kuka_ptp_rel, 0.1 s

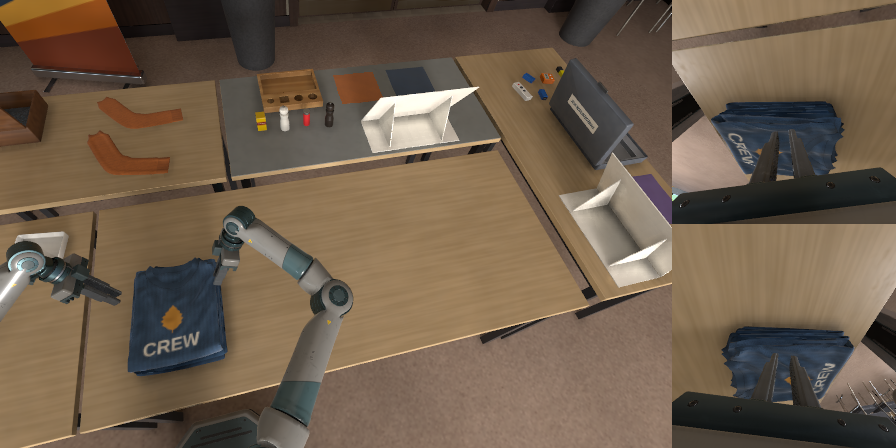R joints 81 38 -66 88 -71 97 -34, 617 -157 150, -21 43 -88, -97 0 24, 22. L joints 78 36 -60 89 -75 99 -31, 616 148 151, -20 -44 -88, 97 2 -23, 19. Torso joints 584. Base. Camera 137 -351 1253, 47 -18 -86, -23 -97 7

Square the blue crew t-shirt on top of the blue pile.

R: PTP_REL {A1 0.33, A2 0.44, A3 -0.44, A4 4.02, A5 -1.21, A6 -0.26, A7 2.78}
L: PTP_REL {A1 0.33, A2 0.35, A3 -0.51, A4 3.74, A5 -0.70, A6 -0.12, A7 2.84}
L: GRIP(17.0)
